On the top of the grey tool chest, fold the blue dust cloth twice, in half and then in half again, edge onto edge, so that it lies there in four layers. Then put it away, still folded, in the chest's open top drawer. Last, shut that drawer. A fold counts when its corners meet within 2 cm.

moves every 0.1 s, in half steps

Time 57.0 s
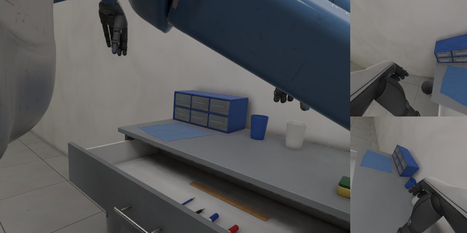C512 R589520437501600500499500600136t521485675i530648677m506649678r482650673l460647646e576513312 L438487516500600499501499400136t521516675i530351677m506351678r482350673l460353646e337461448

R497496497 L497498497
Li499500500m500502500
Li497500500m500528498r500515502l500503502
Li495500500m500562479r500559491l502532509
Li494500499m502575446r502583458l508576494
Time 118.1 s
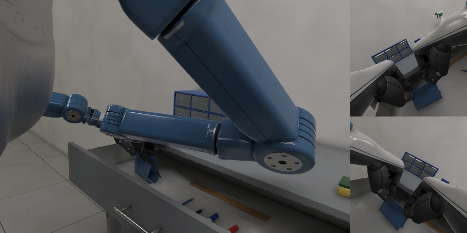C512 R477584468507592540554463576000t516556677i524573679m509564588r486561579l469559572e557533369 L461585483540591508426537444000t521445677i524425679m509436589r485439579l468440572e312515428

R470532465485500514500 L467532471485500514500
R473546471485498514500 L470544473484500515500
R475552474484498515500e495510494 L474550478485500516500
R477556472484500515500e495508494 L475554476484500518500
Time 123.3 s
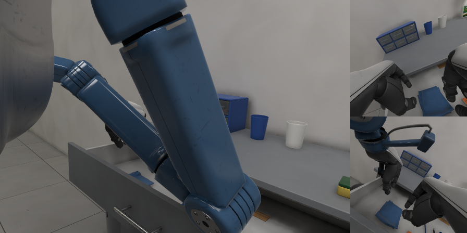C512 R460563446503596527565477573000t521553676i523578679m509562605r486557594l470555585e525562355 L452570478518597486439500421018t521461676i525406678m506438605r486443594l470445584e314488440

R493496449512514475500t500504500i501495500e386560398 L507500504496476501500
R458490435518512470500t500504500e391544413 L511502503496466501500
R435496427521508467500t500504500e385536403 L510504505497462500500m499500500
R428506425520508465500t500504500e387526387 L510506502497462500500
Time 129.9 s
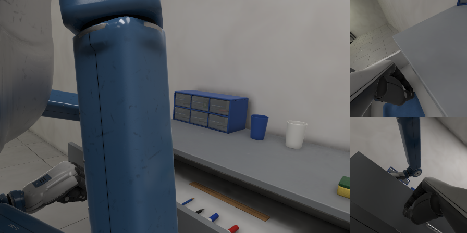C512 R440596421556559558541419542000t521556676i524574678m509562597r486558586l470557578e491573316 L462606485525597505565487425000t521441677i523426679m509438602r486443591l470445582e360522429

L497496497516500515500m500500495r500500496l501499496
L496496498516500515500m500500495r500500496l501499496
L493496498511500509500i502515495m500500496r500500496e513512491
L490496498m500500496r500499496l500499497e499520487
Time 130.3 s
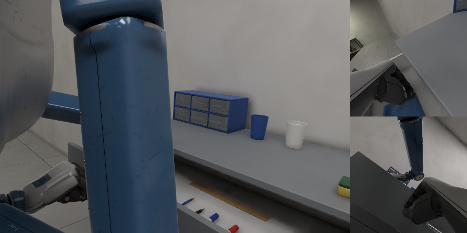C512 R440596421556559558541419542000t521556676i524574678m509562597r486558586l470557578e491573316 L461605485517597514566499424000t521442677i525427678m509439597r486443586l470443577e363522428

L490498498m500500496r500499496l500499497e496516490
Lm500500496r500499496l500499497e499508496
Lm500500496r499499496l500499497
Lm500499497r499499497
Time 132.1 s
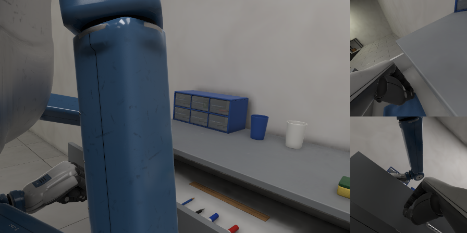C512 R440596421556559558541419542000t521556676i524574678m509562597r486558586l470557578e491573316 L460605485517597514566499425000t521442677i525427678m509436589r486439579l469441572e362525427

hold
hold
hold
hold
hold
hold
Rt500502499
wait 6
L497492500
L496486501t501491496i500508497m500501504r500501502l501501502
L496476501t501503499i498492501m500503510r500502505l501503507
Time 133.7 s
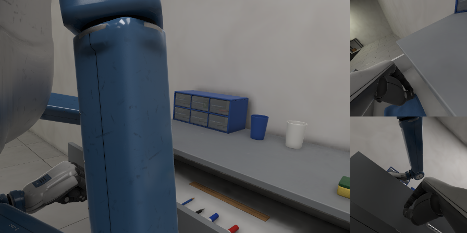C512 R440596421556559558541419542000t521556676i524574678m509562597r486558586l470557578e491573316 L460604485517597514566499425000t521443677i524426679m509437591r486440581l469441573e362524427

L497464500t500511499i498489499m500501510r500503511l501502508
L499448499501500501500t500511500i498487500m500500507r500502507l501502509
L497436497m500500503e495474518
L499432499500500500500m500500503r500500503l501501504e494470520
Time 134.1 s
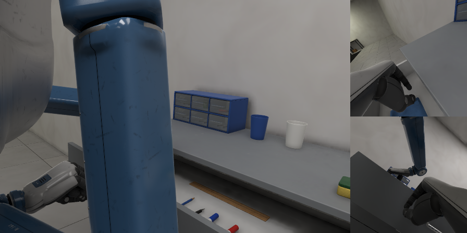C512 R440596421556559558541419542000t521556676i524574678m509562597r486558586l470557578e491573316 L460593485517597515566500425006t521453677i522413678m509438601r486443589l470444583e360521429

L497438500i500499500m500500503l500500502e494474517
L499462499m499500503r500500503l500500501
L499486499m499500503r500500502
L499498499
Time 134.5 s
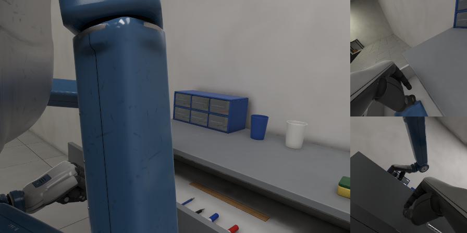C512 R440596421556559558541419542000t521556676i524574678m509562597r486558586l470557578e491573316 L460586486517597515566500425007t521454677i522413678m509438605r486443593l470444585e359518432

Lm500500501
L499500499500498500500t500501500i499499500
L502514496499486499500t500505500i499496500
L506530492499472499500t500508500i499493500
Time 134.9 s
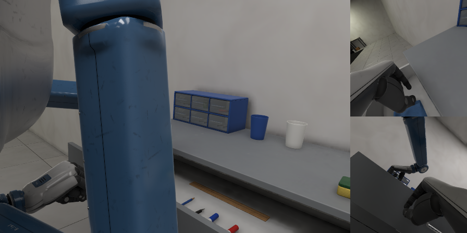C512 R440596421556559558541419542000t521556676i524574678m509562597r486558586l470557578e491573316 L460589485517597515570499429011t521457677i522411678m509438606r486443593l470444585e361519431

L509540489499464499500
L510542490500462497500
L509540492500462497500e560520471
L506540492499464499500e560514474
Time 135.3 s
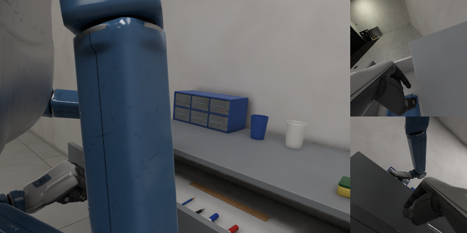C512 R440596421556559558541419542000t521556676i524574678m509562597r486558586l470557578e491573316 L462598484514597518587497451018t521462677i521407678m509438606r486443593l470444585e373524425

L504538493500474500500i501499500
Rt500503500 L500536494500486500500m499500500
L500532497501494499500
L499530499
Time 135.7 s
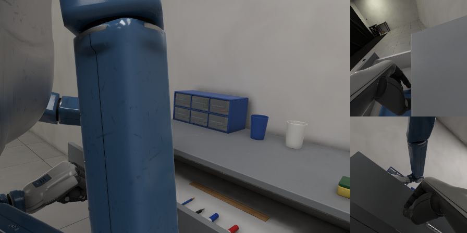C512 R440596421556559558541419542000t521556676i524574678m509562597r486558586l470557578e491573316 L462606483512597519591496460019t521462677i523406678m508438606r486443593l470444585e380527421

L500518497
hold
Li499499500
Li498498500m501500500
Lt500498500i498501500
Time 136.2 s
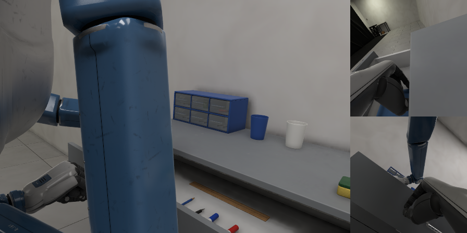C512 R440596421556559558541419542000t521556676i524574678m509562597r486558586l470557578e491573316 L463607484512597520591497460018t521462677i522406678m509438606r486443593l470444585e380528420

L496504498t501495500i499504500
L494504500
L493504501i500503499
L494504500t501487497i502513497m500500497r500500498l501500497
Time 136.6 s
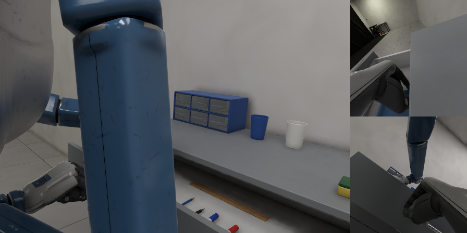C512 R440596421556559558541419542000t521556676i524574678m509562597r486558586l470557578e491573316 L462607484512597520591497460011t522457676i522411677m509438606r486443593l470444585e380528420

Lt502478493i503522493m500501495r500500496l501500496
L499502499t502477492i504523492r500500496
Rt500502499 Lt501488496i502511496m500500495r500500496l501499496
Lt500497500i500502500m500500495r500500496
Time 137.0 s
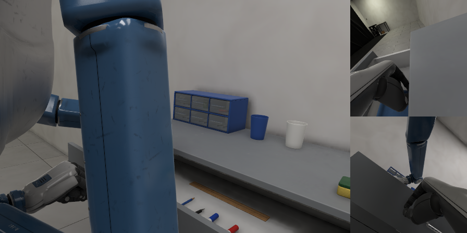C512 R440596421556559558541419542000t521556676i524574678m509562597r486558586l470557578e491573316 L461608484512597519591497459000t523444673i524423674m509438599r486443588l470444579e379528420

L499496499500500500500t499504502i499496502m500500496r500499496l501499497
Lt499505502i499495502m500500496r500499496l500499497
L499498499m500500496r499499497l500499497
Lm500499498r499498498l500499499
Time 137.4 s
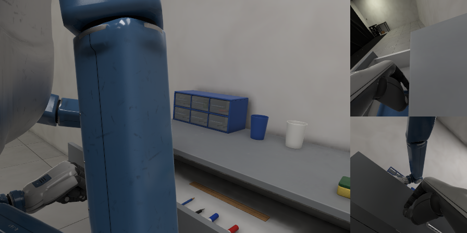C512 R440596421556559558541419542000t521556676i524574678m509562597r486558586l470557578e491573316 L461607484512597519591497459000t522448675i523420676m509438594r486442583l470442576e380528420

Lr499499500l500500501
Li499498501m500500502r500499501
L497498500t499504501i499496501m500500503r500501503l501501502
L496498498t500506501i499494501r500501506l500501502
L494498500t500506501i499493501m500503507r500500506l501503505
L494496500t500505501i499494502r500499505
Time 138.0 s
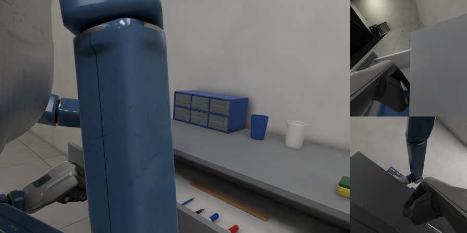C512 R440596421556559558541419542000t521556676i524574678m509562597r486558586l470557578e491573316 L461607484512597519591497459004t522453676i523416677m509438599r486442589l469444579e379528420

L494490500i499494502m499501505r500500503l501501504
L497480500500504500500m499499502r500501502
L497464500500516500500m500499502r500501502l500499502e472484520
L497448500500528500500i500501500m500499502e455476531
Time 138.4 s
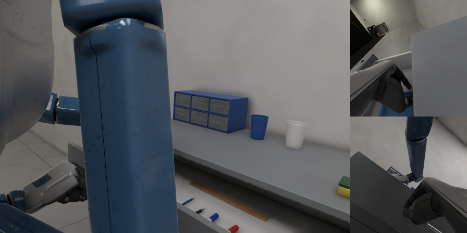C512 R440596421556559558541419542000t521556676i524574678m509562597r486558586l470557578e491573316 L461604485513597519589497455009t522456677i522410679m509439604r486443593l470445584e376527422

L496436498501536501500m500499502e445472535
L497430497501538504500i500502499e449470534
L499428499501538504500e449466534
R499498499 L500438500503534503500t500499500e456466530
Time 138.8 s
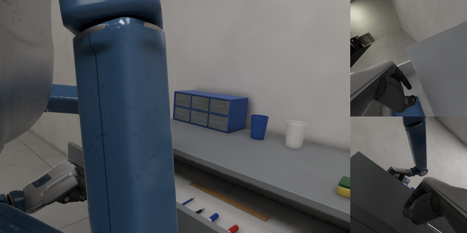C512 R440596421556559558541419542000t521556676i524574678m509562597r486558586l470557578e491573316 L461590484515597516575499433009t522456677i522412678m509439606r486443594l470444584e365521429

L497464500501520501500
hold
hold
hold
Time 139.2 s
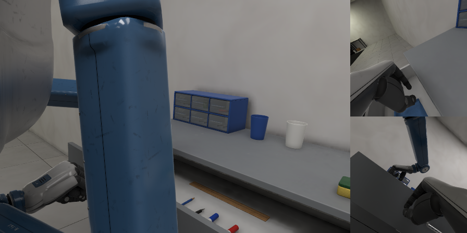C512 R440596421556559558541419542000t521556676i524574678m509562597r486558586l470557578e491573316 L460586485516597516568500427008t522455677i522412678m509438606r486443594l470444584e362518431

L500466497500508500500
R500498500 L500434494500514500500
R512498513 L500410494500520500500e472458526
R527498526e507498499 L500408494499522499500e471452527
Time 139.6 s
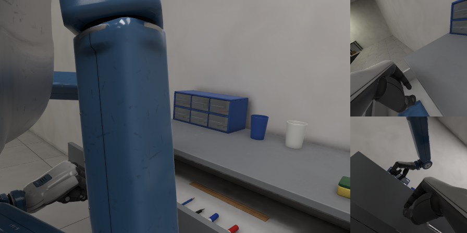C512 R441596422556559558541419542000t521556676i524574678m509562597r486558586l470557578e492573317 L461575484517597514562501421008t522455677i522412678m509438606r486443594l470444584e358513434

R536498535e503498486 L503404506500524500500e471448530
R534498534e506500492 L502408517499526501500e474448527
R537496540e511498500 L503422533500530503500e474446525
R548498548e506498495 L504438548500534506500e475446523
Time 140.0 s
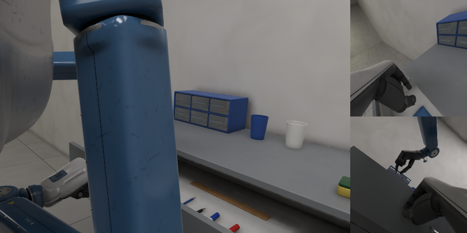C512 R448596429556559558541420543000t521554676i525570677m509562597r486558586l470557578e493572315 L462557487519598511546501411008t522455677i522412678m509438606r486443594l470444584e352502440

R556500557501500499500i500502501e511498503 L505452561500536506500e477450519
R557500559 L506456568500536506500e480454516
R557498559t500504499 L506456571501536504500e481454515
R556498557i500501500 L506456571501536504500
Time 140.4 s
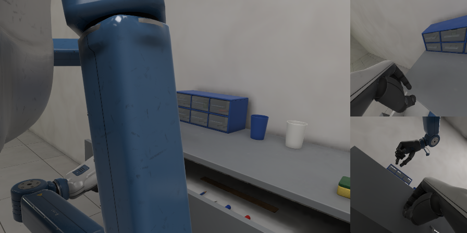C512 R459596441556559558541419543000t521554676i525571677m509562597r486558586l470557578e497572317 L463548501515599506521502402008t522455677i522412678m509438606r486443594l470444584e349492444

R556496557 L503458565503532503500
R556496557t501503499 L502464555503528503500
R556498557 L500478533503516500500
R556498557t500503499i500502501
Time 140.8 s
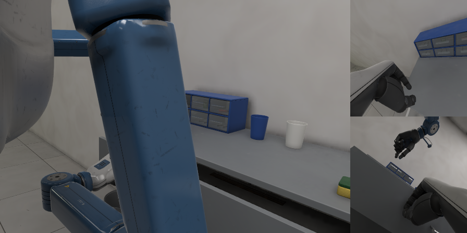C512 R471596452556559558541419543000t521554676i525571677m509562597r486558586l470557578e503571323 L464541512513599503502503400008t522455677i522412678m509438606r486443594l470444584e349485446

R556498557
R553496554
R545496545
R533496532
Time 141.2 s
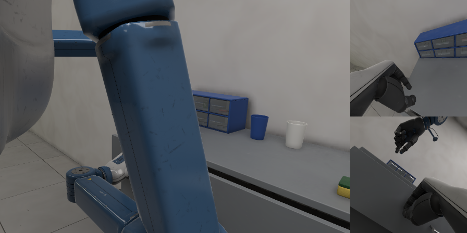C512 R481596463556559558541419543000t521554676i525572677m509562597r486558586l470557578e508570329 L464542512514599504502503400008t522455677i522412678m509438606r486443594l470444584e348486445

R523496522e516496523
R516498518
R516498518t500502499
R518498519
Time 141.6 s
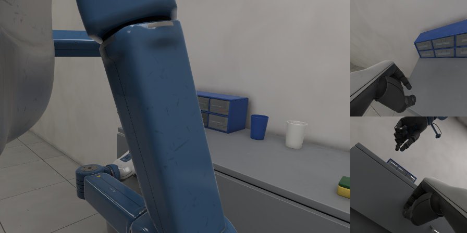C512 R485596468556559558541419543000t521554676i525571677m509562597r486558586l470557578e510570332 L464542512514599504502503400008t522455677i522412678m509438606r486443594l470444584e348486445

R521498519
R519498518
R511498512t500503499
Rt501508497i501495498 L497496497
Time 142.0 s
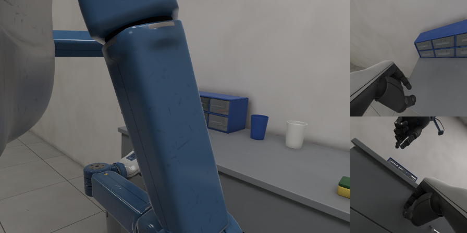C512 R489596471556559558541419543000t521554676i525572678m509562597r486558586l470557578e512569334 L464542512514599504502503400008t522455677i522412678m509438606r486443594l470444584e348486445

Rt502513495i502490496m500500497r499501497l500501497
Rt501504498i500498499m500500496r499501496l501501497
Rt500499500i499501501m500500496r500501496l500501497
Rt499492501i498507502m499499511r500498510l501498509
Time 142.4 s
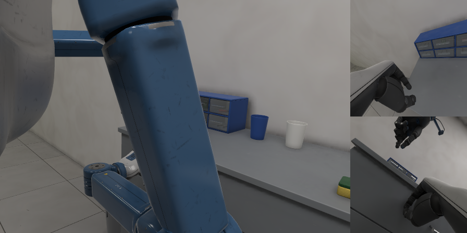C512 R489596471556559558541419542000t521555675i525573678m509562593r486559583l469558575e512569334 L464542512514599504502503400008t522455677i522412678m509438606r486443594l470444584e348486445

R490496490t500490501i499514501m500498511
R475494474t500490501i497519500m500501509
R463490460t501491500i497520499m500501503
R456484456t501492501i498512500
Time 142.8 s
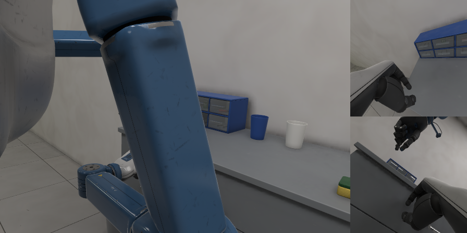C512 R485595467556559558541419543012t521543676i522591678m509562605r486557594l470556585e510570331 L464542512514599504502503400008t522455677i522412678m509438606r486443594l470444584e348486445

R456474456t500491500i499508500
R456462456i500504501
R462456462t500496500e488502487
R467458465e490502493
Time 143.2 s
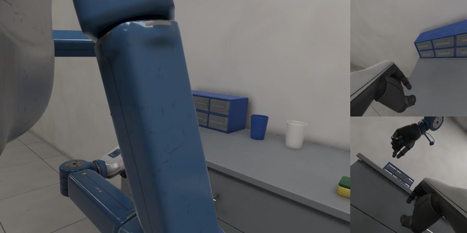C512 R476588458556559558541419543024t521535676i522600679m509562606r486557594l470556585e507570326 L464542512514599504502503400008t522455677i522412678m509438606r486443594l470444584e348486445

R477468475t500500501i499500500
Rt500501500
hold
hold
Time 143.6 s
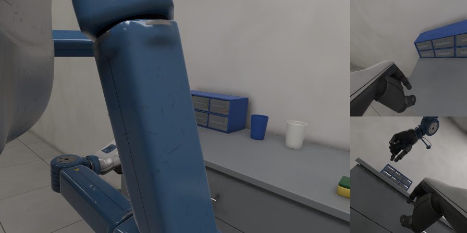C512 R473585455556559558541419543024t521535676i521600679m509562606r486557594l470556585e506571325 L464542512514599504502503400008t522455677i522412678m509438606r486443594l470444584e348486445

hold
hold
hold
hold
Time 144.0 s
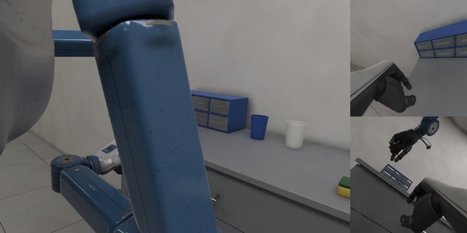C512 R474585455556559558541419542024t521535676i521600679m509562606r486557594l470556585e506571325 L464542512514599504502503400008t522455677i522412678m509438606r486443594l470444584e348486445

hold
hold
hold
hold
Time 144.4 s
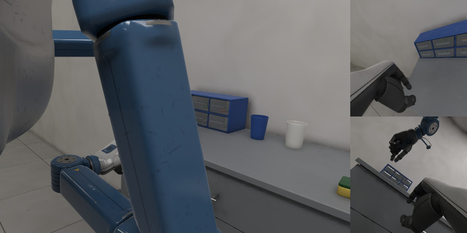C512 R474585455556559558541419542024t521535676i521600679m509562606r486557594l470556585e506571325 L464542512514599504502503400008t522455677i522412678m509438606r486443594l470444584e348486445

done
